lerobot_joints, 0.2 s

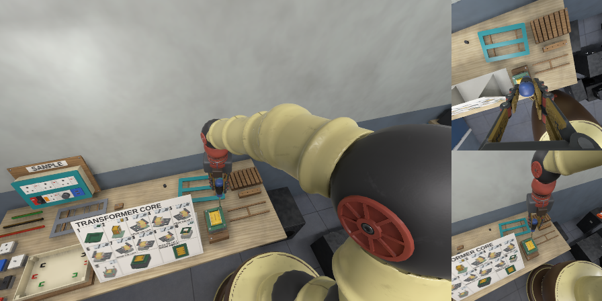R joints -16 -10 25 114 0 51 -150, 422 114 1049, 0 0 -100, -23 -97 0, 31. Torso joints 195. Base. Camera 51 175 1684, 64 -15 -75, -22 -97 0
{"j1.pos": -16.2, "j2.pos": -10.5, "j3.pos": 25.0, "j4.pos": 114.0, "j5.pos": -0.3, "j6.pos": 51.3, "j7.pos": -150.1, "grip.pos": 23, "t1.pos": 195.4, "forward.pos": 0.0, "left.pos": 0.0, "turn_left.pos": 0.0}

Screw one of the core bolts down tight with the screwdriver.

{"j1.pos": -16.2, "j2.pos": -10.4, "j3.pos": 25.0, "j4.pos": 114.0, "j5.pos": -0.3, "j6.pos": 51.2, "j7.pos": -150.1, "grip.pos": 19, "t1.pos": 195.4, "forward.pos": 0.1, "left.pos": -0.2, "turn_left.pos": 0.0}
